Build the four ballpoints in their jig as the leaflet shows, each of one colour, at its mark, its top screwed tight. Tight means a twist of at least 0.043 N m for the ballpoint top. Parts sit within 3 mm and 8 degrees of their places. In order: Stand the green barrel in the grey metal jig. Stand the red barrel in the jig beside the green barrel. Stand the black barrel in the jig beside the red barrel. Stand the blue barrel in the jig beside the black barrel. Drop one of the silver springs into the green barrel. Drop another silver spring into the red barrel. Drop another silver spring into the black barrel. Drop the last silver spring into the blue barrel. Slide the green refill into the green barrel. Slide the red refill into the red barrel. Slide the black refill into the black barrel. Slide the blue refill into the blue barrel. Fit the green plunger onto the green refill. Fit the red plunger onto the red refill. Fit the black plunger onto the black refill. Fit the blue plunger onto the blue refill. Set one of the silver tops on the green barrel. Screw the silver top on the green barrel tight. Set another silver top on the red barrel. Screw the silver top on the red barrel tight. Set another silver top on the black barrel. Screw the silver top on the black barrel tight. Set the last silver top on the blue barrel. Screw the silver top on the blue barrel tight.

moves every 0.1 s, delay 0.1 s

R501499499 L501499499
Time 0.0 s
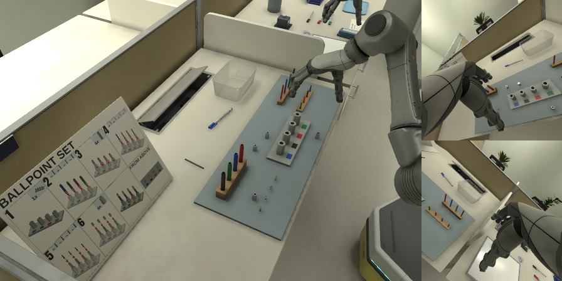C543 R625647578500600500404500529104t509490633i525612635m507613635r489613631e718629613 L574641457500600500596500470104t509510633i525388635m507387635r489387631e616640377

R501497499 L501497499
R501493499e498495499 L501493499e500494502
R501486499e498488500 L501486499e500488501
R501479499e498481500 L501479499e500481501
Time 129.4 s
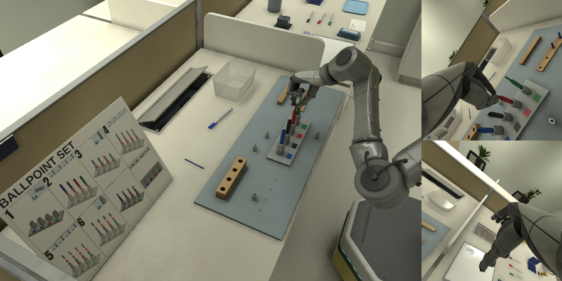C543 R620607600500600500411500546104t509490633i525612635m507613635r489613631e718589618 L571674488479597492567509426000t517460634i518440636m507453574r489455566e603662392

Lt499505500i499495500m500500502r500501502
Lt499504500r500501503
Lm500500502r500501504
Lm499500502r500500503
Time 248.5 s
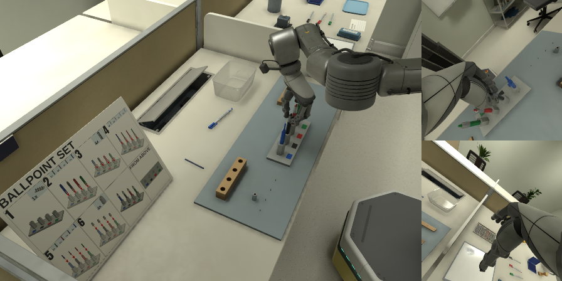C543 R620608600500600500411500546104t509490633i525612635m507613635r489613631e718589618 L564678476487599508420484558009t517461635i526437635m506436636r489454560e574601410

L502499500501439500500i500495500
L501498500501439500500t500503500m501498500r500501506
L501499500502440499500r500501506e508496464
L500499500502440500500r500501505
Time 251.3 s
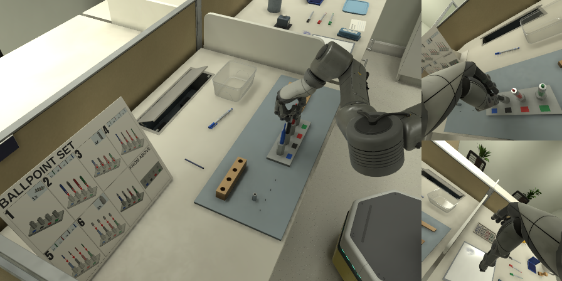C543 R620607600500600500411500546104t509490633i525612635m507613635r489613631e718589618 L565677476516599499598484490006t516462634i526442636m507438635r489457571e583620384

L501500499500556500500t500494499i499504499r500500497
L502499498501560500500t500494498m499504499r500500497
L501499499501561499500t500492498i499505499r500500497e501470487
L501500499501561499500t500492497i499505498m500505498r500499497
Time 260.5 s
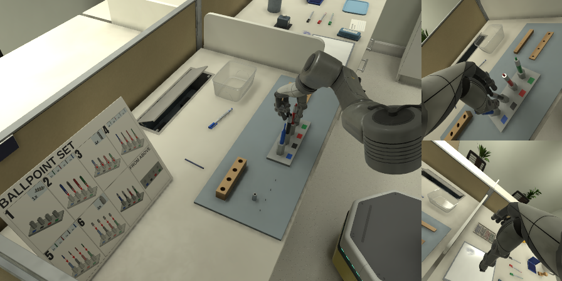C543 R620607600500600500411500546104t509490633i525612635m507613635r489613631e718589618 L565678476513599489571483431021t515468634i525431635m506431635r489456571e585609375

L500499500500450502500t500498500i500503500m501503500
L500500499499472502500t501496501i500505500m501505500
L501499499i500505500m500505500
L501499499499498500500t501496500i500505500m500506500
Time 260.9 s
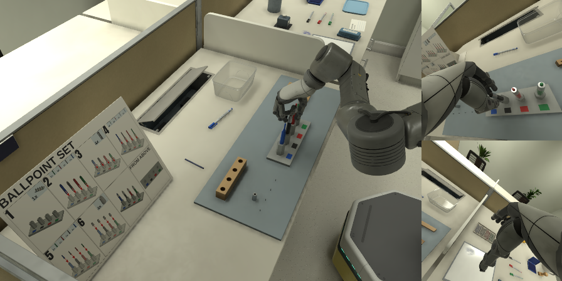C543 R620608600500600500411500546104t509490633i525612635m507613635r489613631e718589618 L565678476516599499598484489017t516466634i525433636m507434636r489456571e583618384

L501499499t501494500i500505500m500506500
Li500506500m500506500
Lt500500499i500506500m500501500
Lt501496499i500502500m500503499
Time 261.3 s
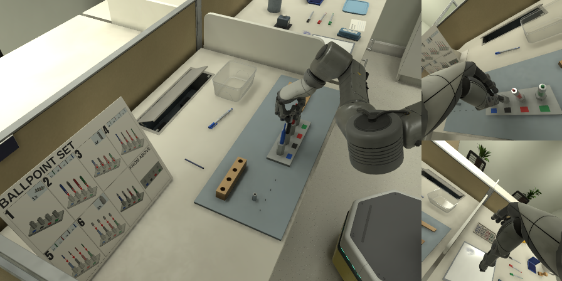C543 R620607600500600500411500546104t509490633i525612635m507613635r489613631e718589618 L565678476516599499598484491007t516462635i526440636m507439637r489456571e583618385

Lt501491498i499502499m499505498r500500499
L501500499500510500500t501489497m499506497r500500497
L502500500500532500500t501490497i499502498r500500497
L502500501500549500500t501491497r500500497e505480477
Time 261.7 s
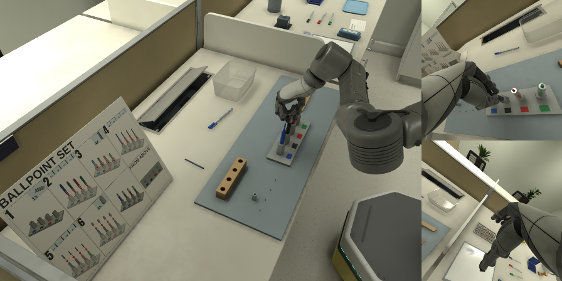C543 R620607600500600500411500546104t509490633i525612635m507613635r489613631e718589618 L565678476516599499598484490005t516462635i526441636m507439637r489456570e583618384

L502500500501556500500t501490497i499503498m500507497r500500497
L502500500501557499500t501489497i499504499r500500497
L503500500501558499500t501489497r500500497
L503500500501557499500t501489497r500499497
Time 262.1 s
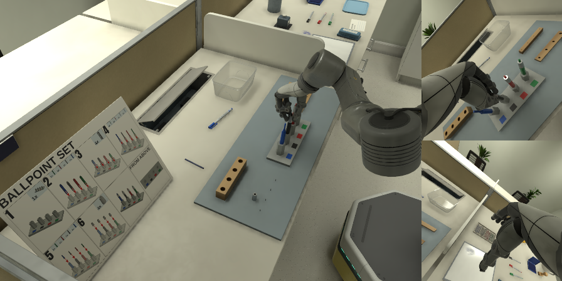C543 R620607600500600500411500546104t509490633i525612635m507613635r489613631e718589618 L565678476510599487563484425005t517461635i525441635m506439636r489456565e585609376

L502499499502556499500t501489497r500499497
L502499498501555499500t500489497
L502500498501555499500t500489497r500499498
L503500499500556499500t500489497
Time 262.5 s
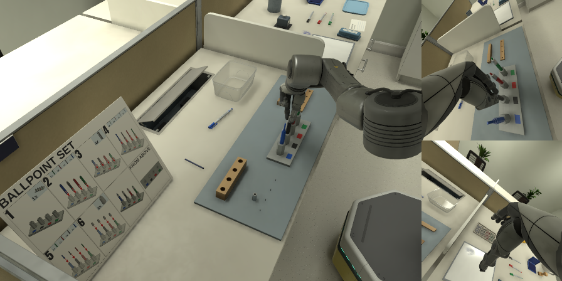C543 R620607600500600500411500546104t509490633i525612635m507613635r489613631e718589618 L565678476499599484500484401004t517461635i525442635m507439636r489455562e583599378

L502499499500557499500t500489497r500498499
L502499498500558499500t500489496m500508496e488506536
L502499498499558499500t500489496
L501499498499557500500t500490496
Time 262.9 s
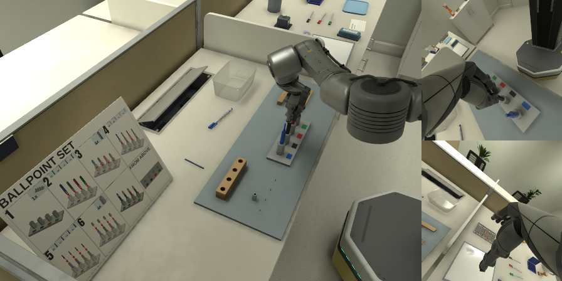C543 R620607600500600500411500546104t509490633i525612635m507613635r489613631e718589618 L565678476487599492423485438004t517460635i525442635m507439636r489453560e579600389

L501499498498557500500t500490497m500507497e491505541
L500499497498557500500t500489497
L500499497498558500500t500489497
L499499497499558500500t500489497e497501528
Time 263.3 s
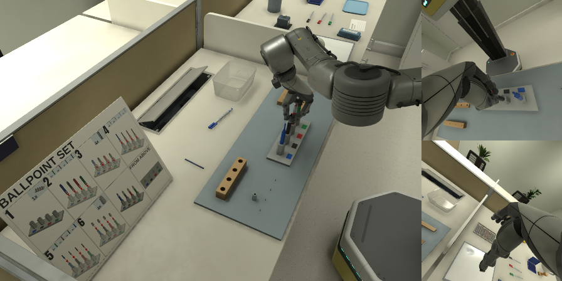C543 R620607600500600500411500546104t509490633i525612635m507613635r489613631e718590618 L565678476485599503402484514005t517461635i525441635m507440636r489453560e575602402

L499499497499558501500t499489496
L499499498499549501500t499489497i499506498
L500499498498527501500t499489496i499507497
L500499498499509501500t499489497m500502499
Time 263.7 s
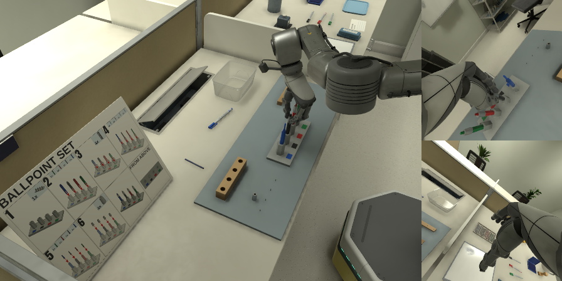C543 R620608600500600500411500546104t509490633i525612635m507613635r489613631e718589618 L565678476491599513440484579004t517461634i526439636m507443635r489453560e574602410

Lt499489496i498507497m500501499
Lt499489497
L500499499t499487496i498508497
L501500500t499487496i498509497m500502499
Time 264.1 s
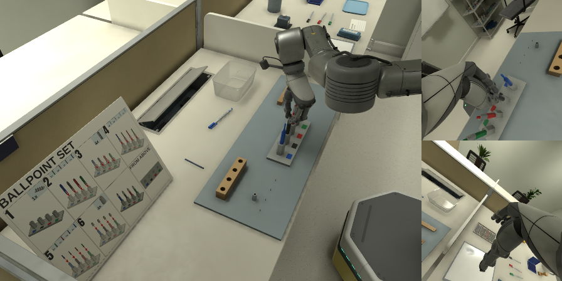C543 R620607600500600500411500546104t509490633i525612635m507613635r489613631e718589618 L565678476492599513447485583003t517460634i526439635m507443635r489453560e574602411

Lt500492497i499506498m500501499
Lt500499500i500501500m500501500
L501500499t500501500i500499500m500499500
L501500499500501500500t500501500
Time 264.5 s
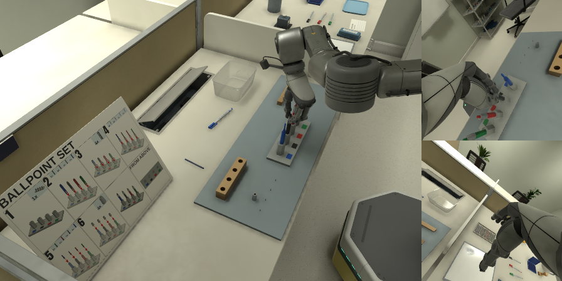C543 R620607600500600500411500546104t509490633i525612635m507613635r489613631e718589618 L565678476492599513447485583004t517461634i526439636m507443634r489453560e574602411

Lt500501500i499499500m500498500
L500500499500501500500i500499500m500498500
L500500499500492500500t499504499i500496499m500495500
L500501499500469500500t499506499i500492499m500488500r500502504e500500497
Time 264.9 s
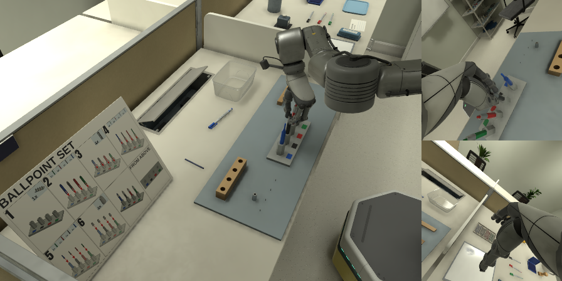C543 R620607600500600500411500546104t509490633i525612635m507613635r489613631e718589618 L565679476492599513448485584007t516463635i526437636m507441634r489453560e574602411

L500502498500448501500t499505500i500494500m500490501r500503507
L500502498500439501500t500502500i500498500m500495501r500503507
L500501498500447500500t501496500i500503500m500503500r500501507
L501500498501469499500t501494500i500504500m500505500
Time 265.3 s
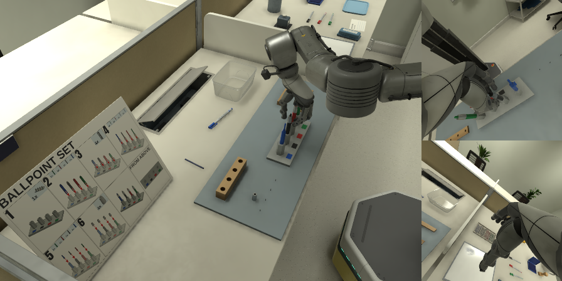C543 R620607600500600500411500546104t509490633i525612635m507613635r489613631e718589618 L564680476485599505410484539022t515468634i526430635m507431635r489456567e575603407

L500499499501488499500i500504500m500505500
Lt501496500i500504500m500504500
Lt501496500i500504500m500505500
Lt500501500i500504500m500499500
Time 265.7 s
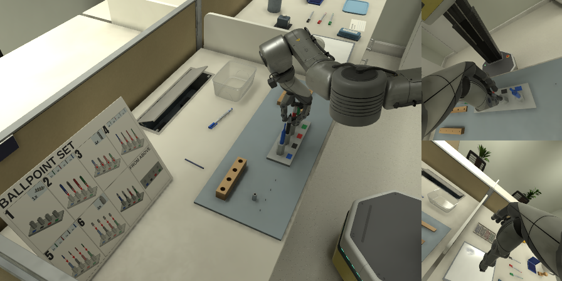C543 R620607600500600500411500546104t509490633i525612635m507613635r489613631e718589618 L564680475485599501402485512011t516462634i526436635m507436635r489456571e575604403

Li499505500m500499500
Li499505500
Li500505500
Lt500498500i500501500m500501500
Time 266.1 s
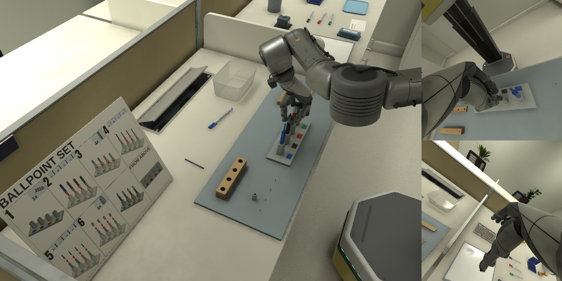C543 R620607600500600500411500546104t509490633i525612635m507613635r489613631e718589618 L564680475485599501402485513009t516463634i526440635m507436636r489456571e575604403

Lt501493499i499501499m500504499r500500499
L501499499500499501500i499501499r500500497
Lt500494498i500503499m500504498
Lt500494498m500505498r500500497
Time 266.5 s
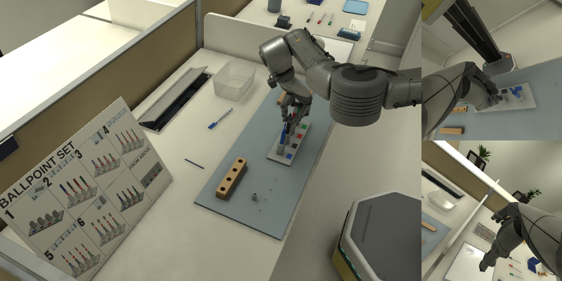C543 R620607600500600500411500546104t509490633i525612635m507613635r489613631e718589618 L564680475485599501402484512006t517461634i525442635m507437636r489456570e575604403

Lt500494498i499503499r500500497
Lt500494498r500500497
Lt500491497i499503499m499506497r500500497
Lt501487496i499504499m499508497r500499497
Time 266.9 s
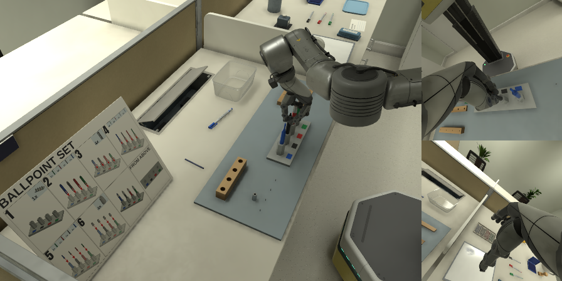C543 R620607600500600500411500546104t509490633i525612635m507613635r489613631e718589618 L564680475484599501402484512004t517461634i525444635m507437635r489456566e575604403

Lt501486495i499505498m499509496r500499497
L501499499500499500500t501487495
L501499499500505500500t500487496m500510496r500499498e499498506
L500500499501521500500t500488496i500502499e498498513
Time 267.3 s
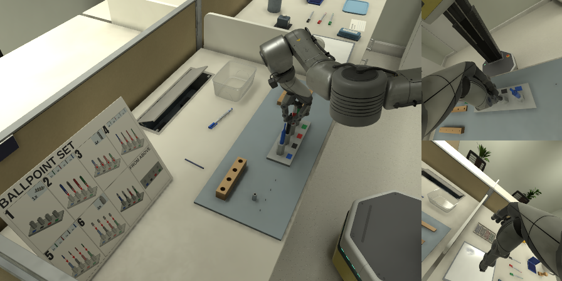C543 R620607600500600500411500546104t509490633i525612635m507613635r489613631e718589618 L564680475484599501402484511001t517459633i525447634m506437636r489455562e575604403

L500499499501535500500t500488496r500499499
L499499499500541500500t500486495m499511495r500499499
L499499499500542500500t500484494i499503499m499512494
L500499499500542500500t500482493m500513494
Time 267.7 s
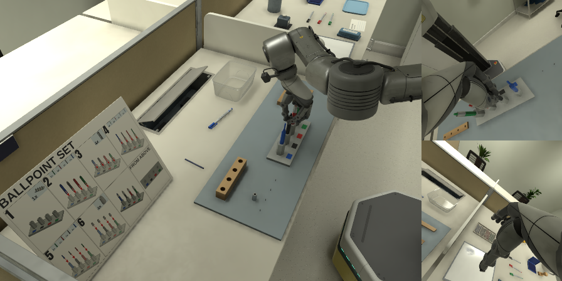C543 R620607600500600500411500546104t509490633i525612635m507613635r489613631e718589618 L564680475487599508414484549001t517459634i525446634m506437636r489454561e575603408

L500499499499542500500t500483493i499504498e499497512
L500499499499542501500t500483494m500511495
L500499499500535501500t500483494
L500499498500520501500t500483494
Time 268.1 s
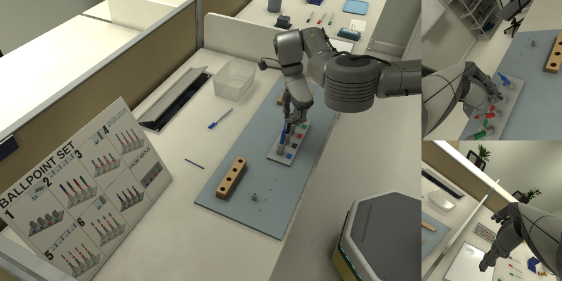C543 R620607600500600500411500546104t509490633i525612635m507613635r489613631e718589618 L564680476494599514457485589001t517458633i526446634m506437636r489454560e574602412

Lt499483493i498505498
Lt499483493
Lt499483493
L501499499500500500500t499483493
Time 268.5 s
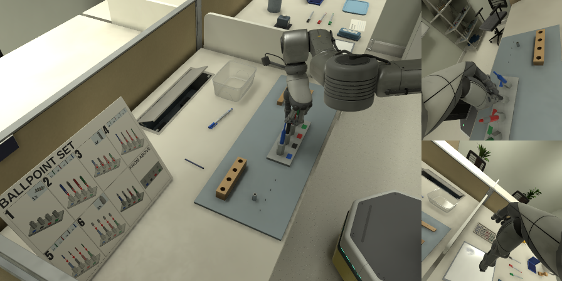C543 R620607600500600500411500546104t509490633i525612635m507613635r489613631e718589618 L564680476497599515473485595001t517459634i526444634m505438635r489454560e574602412

Lt499483493m501511494
Lt499483494i498507498m501512494
L500499498t499483493i498507497m500511494
L501499499500500500500t498483494i497508497
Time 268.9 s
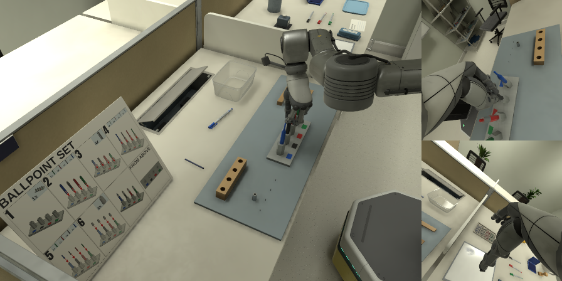C543 R620607600500600500411500546104t509490633i525612635m507613635r489613631e718589618 L564680476497599515473485595002t517459634i526444635m506438636r489454560e574602413

Lt498483494
L501499499t498483493m500512494
Lt498483493
Lt498487495i498507497m500509495
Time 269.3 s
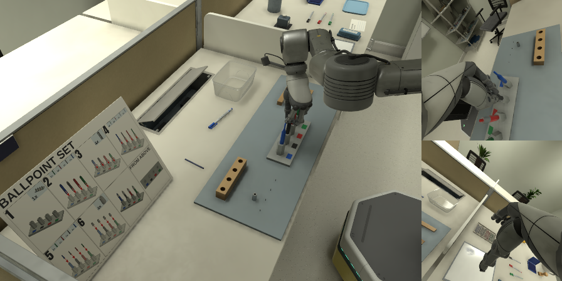C543 R620607600500600500411500546104t509490633i525612635m507613635r489613631e718589618 L564680476498599515473485595002t517458633i525444635m505438635r489454560e574602413

Lt499495498i499503499m501504498
Lt500501500i500499500m501500500
Lm500499500
Li500499500m500499500
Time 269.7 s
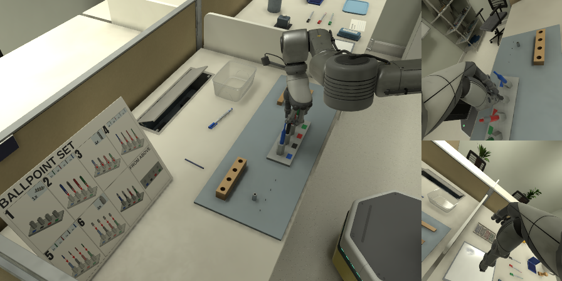C543 R620607600500600500411500546104t509490633i525612635m507613635r489613631e718589618 L564680476497599515473485595004t517460634i526443635m506438635r489454560e574602413

Lt500501500i500499500m500499500
Lt500502500i500497500m500497500
Lt499507500i500491500m500493500r500501503
Li500488499m501492499r500501506
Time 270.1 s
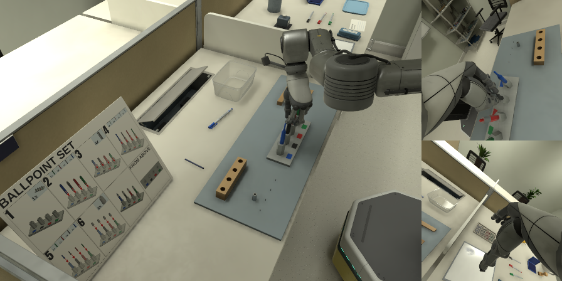C543 R620607600500600500411500546104t509490633i525612635m507613635r489613631e718589618 L564680476497599515473485595007t517461634i526441635m505435636r489454560e574602413

Li500492500m501497500r500501506
L500498499i500497500r500501506
L500489499500500501500t500502501i500499501r500502505e499488503
Re498502500 L500477498500498501500e499475502
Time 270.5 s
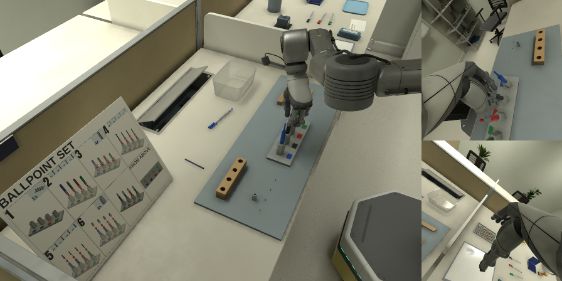C543 R620607600500600500411500546104t509490633i525612635m507613635r489613631e718589618 L564679476497599515473485595022t516467634i526430635m506429635r489456568e574602413

Re498501500 L499460497499488501500e499468500
L497449493498476500500r500500501e500475496
L489449479497465498500
L479458463497459497500
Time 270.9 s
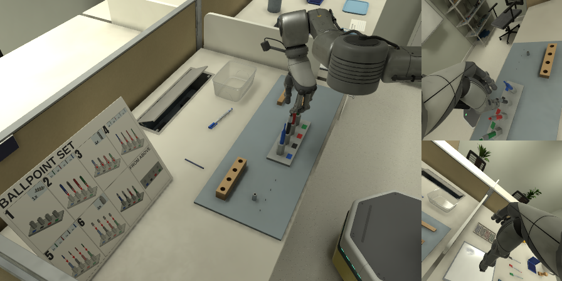C543 R620607600500600500411500546104t509490633i525612635m507613635r489613631e718589618 L563663474493599512453486587023t515469635i526429636m506430635r489457571e574591411

L471477450497455496500
L467496444497454496500
L467514442498454496500e507506467
L468523443498454496500e508509470
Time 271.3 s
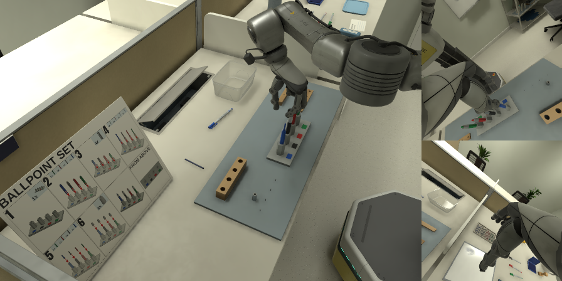C543 R620607600500600500411500546104t509490633i525612635m507613635r489613631e718589618 L553655457493600504414492550023t515469635i526429636m506430635r489457571e576586397

L470531447499455496500e507515475
L471536450500455496500
L474543454501455496500
L477548458501455497500
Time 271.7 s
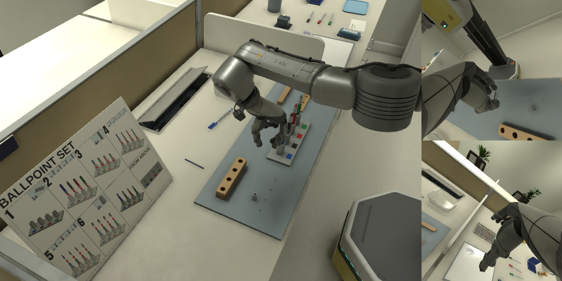C543 R620607600500600500411500546104t509490633i525612635m507613635r489613631e718589618 L538669433499600499402499479023t515469635i526429636m506430635r489457571e580592385

L483549466501459498500
L488546475502464498500e506524491
L494538486502472499500
L498528494501480500500
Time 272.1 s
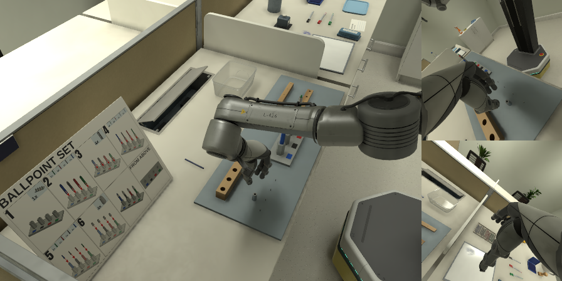C543 R620607600500600500411500546104t509490633i525612635m507613635r489613631e718589618 L531689420505600502429505430023t515469635i526429636m506430635r489457571e582603379

L501515499501490501500
L501505500
hold
L501499501500500500500
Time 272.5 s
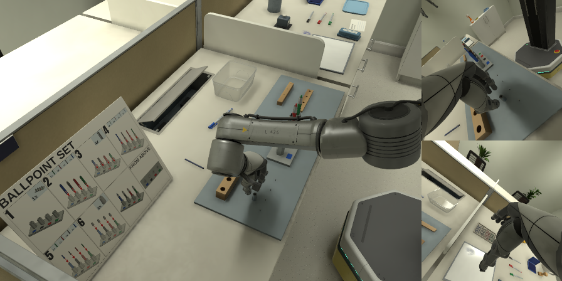C543 R620607600500600500411500546104t509490633i525612635m507613635r489613631e718589618 L531695419504600503439505421023t515469635i526429636m506430635r489457571e584606377

hold
hold
hold
hold
L506509498
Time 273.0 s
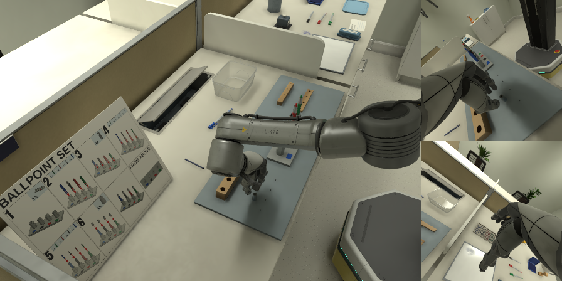C543 R620607600500600500411500546104t509490633i525612635m507613635r489613631e718589618 L531695419504600503439505421023t515469635i526429636m506430635r489457571e584607377

L510519496
L509523496
L504518498t501497500i500503500m500502500
L501511500t501494500i500506500m500505500
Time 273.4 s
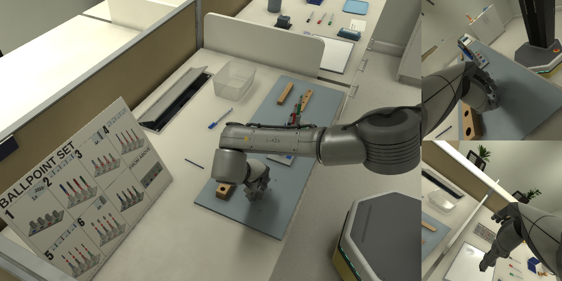C543 R620607600500600500411500546104t509490633i525612635m507613635r489613631e718589618 L533702418504600504439505421023t515469635i526430636m506430635r489457571e584610377

Lt501494500i500506500m500505500
Lt501495500i500506500m500505500
Lt501495500i500506500m500505500
Lt501495500i500507500m500505500
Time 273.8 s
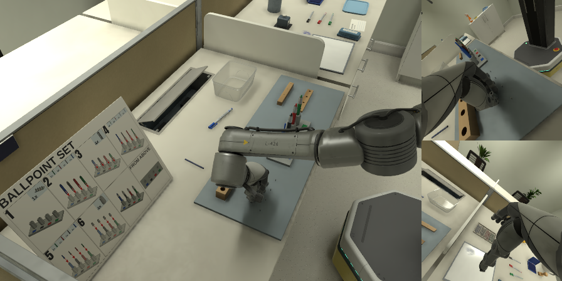C543 R620607600500600500411500546104t509490633i525612635m507613635r489613631e718589618 L533704418504600503439505421011t516463635i526436636m506435636r489457571e584612378

Li500507500m500505500
Lt500496499i499502499m500501499
L501499500500499500500t501491497i498503498m500503498r500500498
L501498500t501489496r500500497
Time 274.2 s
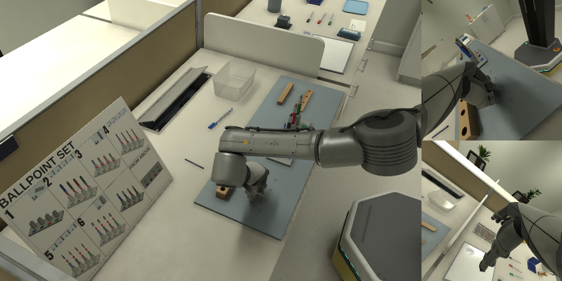C543 R620607600500600500411500546104t509490633i525612635m507613635r489613631e718589618 L533704418504600503439505421004t517461635i526442636m506438636r489457571e584612378

L502493499500498501500t501491497i499504498m500504498r500500497
L502487500500496501500t501491497i499506498m500506497r500500497
L503478502500485500500t500492497r500500497e506480482
L505471506500474500500t500491497r500500497e512470471
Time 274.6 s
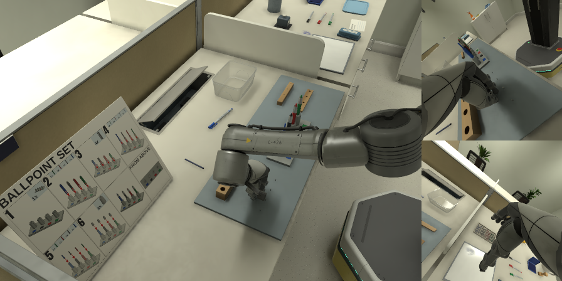C543 R620607600500600500411500546104t509490633i525612635m507613635r489613631e718589618 L533702418503600503441505419003t517459634i526441636m507438635r489457568e585610375

L510466512501465500500e519460462
L514465519501460501500t500491497r500499497
L516467523500459501500t500491497m500506498r500499497
L517472525500461501500t500491497i499504498r500499497
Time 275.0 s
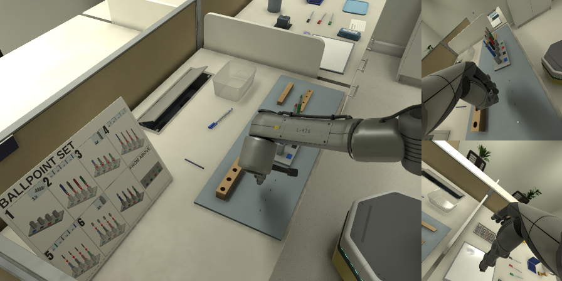C543 R620607600500600500411500546104t509490633i525612635m507613635r489613631e718590618 L537688424501600503490504401003t517459634i526442636m507439635r489456563e592595361

L515479522502469500500t500491497r500499498
L511486516503480501500t500490498i499504499e504477499
L507492510501487501500t500490497r500498499
L505494508500489501500t500490497i499504499
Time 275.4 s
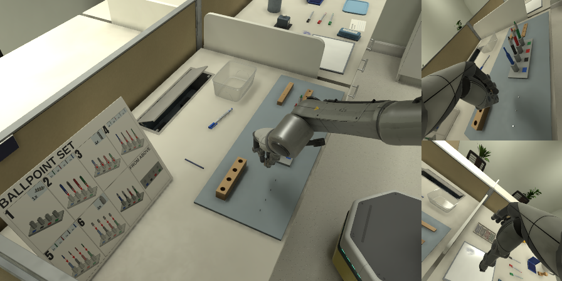C543 R620607600500600500411500546104t509490633i525612635m507613635r489613631e718590618 L541681432499600504528504404003t517459635i526442636m507439636r489455561e598581356

L506494508500489500500t500490497e500490503
L506493508501489500500t500491497e502497499
L508493509501490500500t500491497e505508492
L509494510501490501500t500491497e506516489
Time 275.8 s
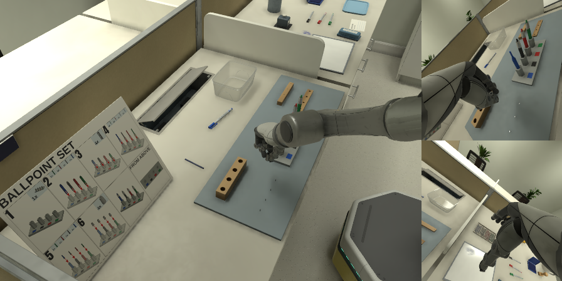C543 R620607600500600500411500546104t509490633i525612635m507613635r489613631e718589618 L543679435499600504542504409003t517459635i526442636m507439636r489453560e598576357

L510493513500484501500t500491497
L512490519501477500500t500491497
L514486523501471501500t500491497
L517484529501466501500t500491497
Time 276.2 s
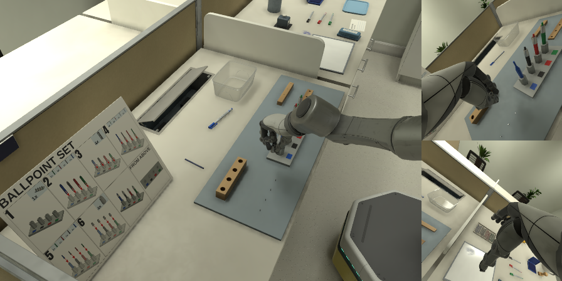C543 R620607600500600500411500546104t509490633i525612635m507613635r489613631e718589618 L547676441498600503564504423003t517459634i526442636m507439636r489453560e601584351

L519484534500461501500t500491497i499503499
L519486534500461501500t500491497
L518488531500464501500t500491497
L515491525499472501500t500491497
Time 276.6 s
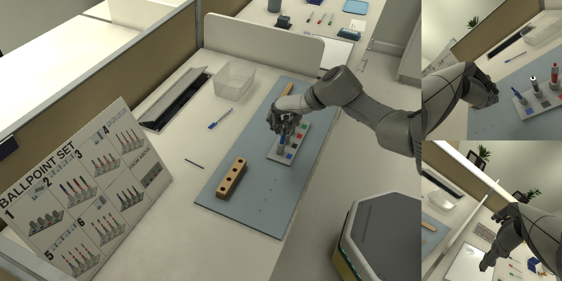C543 R620607600500600500411500546104t509490633i525612635m507613635r489613631e718589618 L553670453496600502592505460003t517459634i526442636m507439636r489453560e595594357

L512495518498480500500t500491497
L507498509498489500500t500491497
L504499503499496500500t500491497
L502500500t500491497
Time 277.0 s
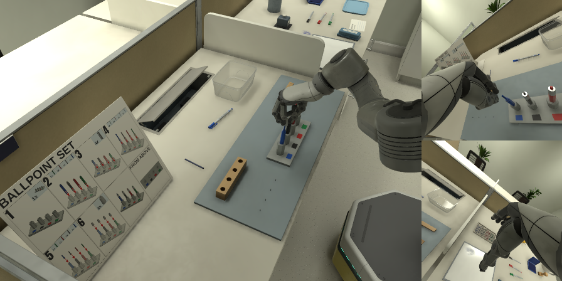C543 R620607600500600500411500546104t509490633i525612635m507613635r489613631e718589618 L558668460495600500599505490003t517459634i526442636m507439636r489453560e587600369

Lt500491497
Lt500491497
Lt500491497
Lt500491498
L500500500t500491498
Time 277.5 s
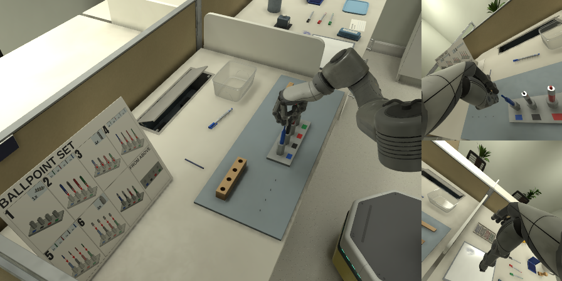C543 R620607600500600500411500546104t509490633i525612635m507613635r489613631e718589618 L558668461495600500599505490003t517459634i526442636m507439636r489453560e587601370

Lt500491497
Lt500491497
Lt500491497
Lt500491497
